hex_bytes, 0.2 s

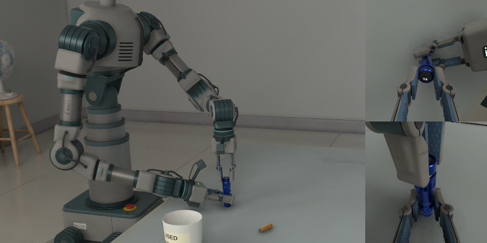R 105 695 1826, 92 33 20, 21 0 -98, 20. L 102 623 1826, 0 100 0, -97 0 23, 23. Camera 725, -1 23 97, 100 6 0

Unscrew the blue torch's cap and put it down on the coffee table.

800800800800800800FF08027FD8048078057F3FFF
